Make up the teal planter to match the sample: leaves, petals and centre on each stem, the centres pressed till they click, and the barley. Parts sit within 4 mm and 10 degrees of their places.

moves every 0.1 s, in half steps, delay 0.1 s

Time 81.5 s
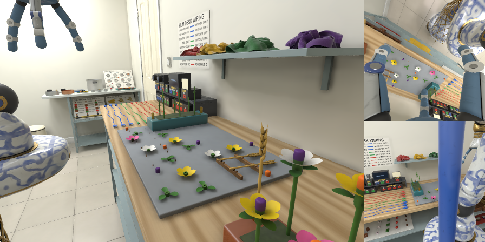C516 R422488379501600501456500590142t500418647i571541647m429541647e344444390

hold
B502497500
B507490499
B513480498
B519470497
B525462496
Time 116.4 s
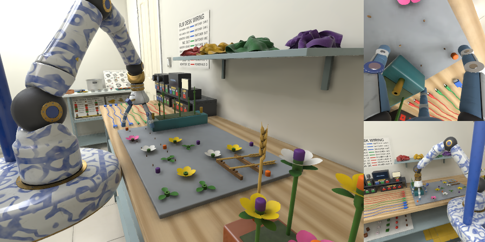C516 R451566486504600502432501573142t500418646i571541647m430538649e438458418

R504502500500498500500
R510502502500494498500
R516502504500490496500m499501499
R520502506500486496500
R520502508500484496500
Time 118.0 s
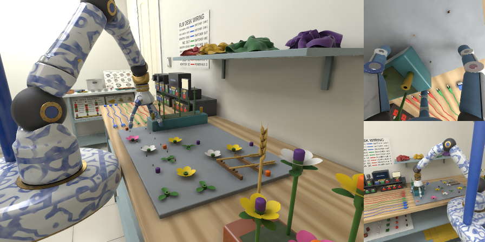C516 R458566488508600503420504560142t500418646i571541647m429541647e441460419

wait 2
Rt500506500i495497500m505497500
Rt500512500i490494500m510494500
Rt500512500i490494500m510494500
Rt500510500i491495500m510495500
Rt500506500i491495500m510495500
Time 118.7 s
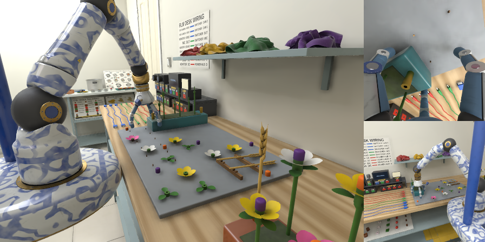C516 R458566488508600503420504560122t500431647i560535647m440534647e441460419

Rt500503500i492495500m504498500
Rt500492500i497498500m504498500
Rt500494500i501501500m500499500
Rt500510501i488493500m514491500
Rt500526502i472484498m529483498
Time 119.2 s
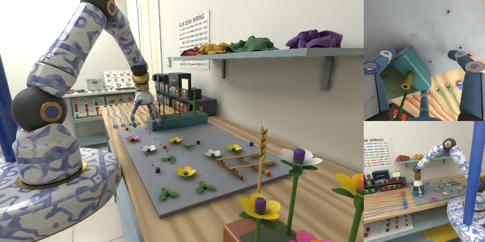C516 R458566488508600503420504560113t500429647i552530647m446531647e441460419

Rt500533500i462478493m539477493
R498500498t500528500i474485494m536478494
Rt500527498i489494496m531477494
Rt500518499i509505502m521480497
R492500498t500513499i516509504m515482498
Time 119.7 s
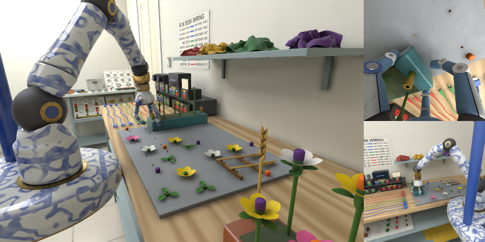C516 R459566488508600503421504561081t500436647i519511642m450534647e441460419

R488500498t500510500i518510504m512484499
R484500496t500509501i514508503m510487500
R478498492t500508501i510506501m509490500
R470498488t500508501i507504500m509492500
R466498486t500507501i506503500m511496501
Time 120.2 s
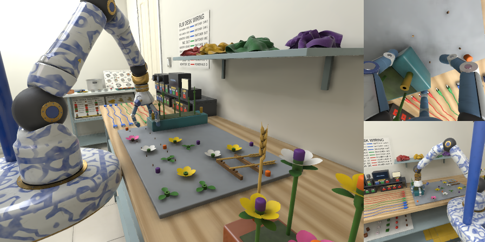C516 R457567488508600504420504560102t500433646i540523647m444530646e440459419

R464498486t500506501i504503500m511497501
R464498486i504502500
R464498486m509496501
R468500486t500505500i506503500m500499500
R472500488t500502500i506504500m495502500
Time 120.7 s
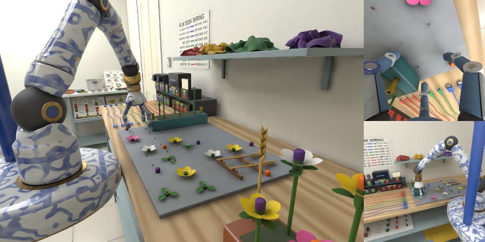C516 R447567484508600504420504560097t500439647i547527647m453527647e435456416

R502500500
hold
hold
hold
hold
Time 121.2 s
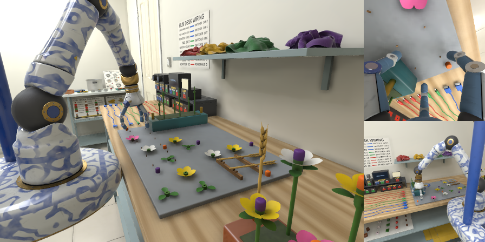C516 R447567484508600503420504560104t500440647i551530647m448530647e436456417

hold
R500498498 B500501500
R502498494 B500503500
R504500490 B500505500
R506500486 B500507500
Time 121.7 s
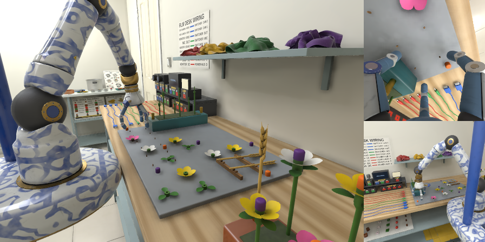C516 R447567483508600503420504560104t500440647i551530647m448530647e435455417

R508500482 B500509500
R510500480 B500511500
R510498478 B500513500
R510500474 B500515500
R512500474 B500515500
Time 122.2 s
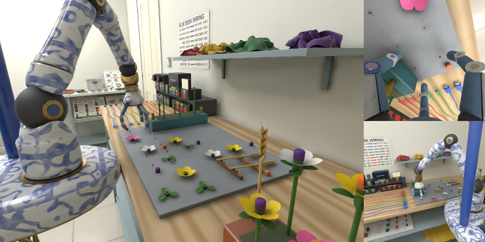C516 R447567484508600503420504560104t500440647i551530647m448530647e433453419

R512500472 B500515500
R512498472 B500515500
R512498474 B500514500
R512500476 B500514500
R510500478 B500512500
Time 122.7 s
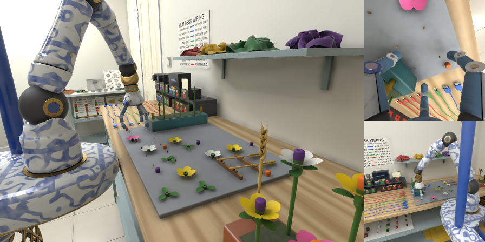C516 R447567484508600504420504560104t500440647i551530647m448530647e430451421

R508500480 B500511500
R508498484 B500509500
R504500490 B500507500
R502500492 B500504500
hold
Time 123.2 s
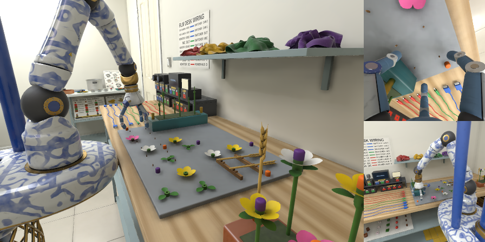C516 R447567484508600503420504560104t500440647i551530647m448530647e428450423

R502498498
hold
R500500500
hold
hold
R500478502500502500500t500499500i502501500m499501500
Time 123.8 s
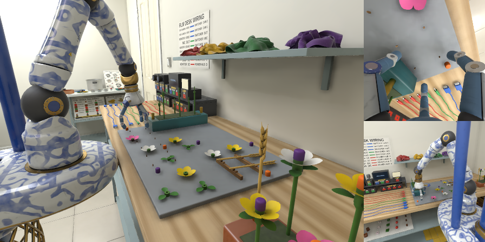C516 R447567484508600503420504560104t500440647i551530647m448530647e428450423

R500456506500506500500t500494500i506503500m494504500
R500442520502518500500t500488500i511506500m489506500
R503442540502530500500t500484500i514508500m486508500
R507452552502538502500t500484500i514508500m486508500
R511466554502538502500t500489499
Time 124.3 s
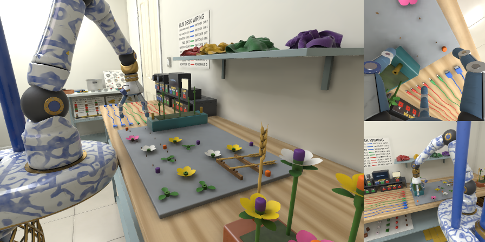C516 R448552493508600503438503578142t500420647i569540647m431540647e425449422

R515478554504538500500t500496500
R517484552504538500500t500499500m499501500
R521488548504538502500
R523492546504538500500
R523496544504538500500
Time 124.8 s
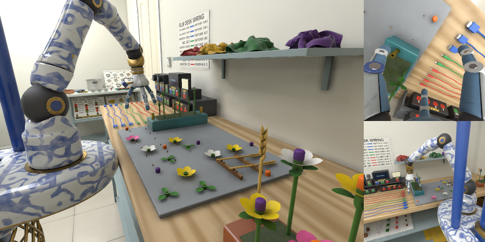C516 R453548505508600503466500594142t500418647i571541647m429541647e428454431

R521498542504536500500
R525500540504536500500
R524502538504536500500
R526504538504538500500
R526506538504538500500
